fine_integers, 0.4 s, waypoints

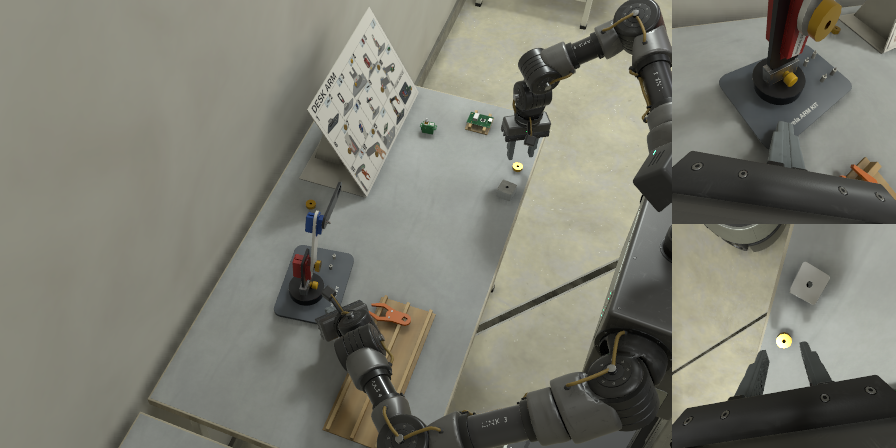R 434 -494 65, 0 -1 -100, 83 56 0, 44. L 685 122 25, 58 -46 -67, -62 -78 0, 0. Base. Camera 178 1030 1657, 29 -55 -78, -90 -43 -3
43352,-49353,6472,14786,27662,-66,4382,68479,12160,2534,24986,-8745,11115,0,0,0,0

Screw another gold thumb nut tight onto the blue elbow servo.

43684,-49205,5550,15030,27592,-92,4382,68355,12418,-129,25373,-8905,10465,94,-5,1,1
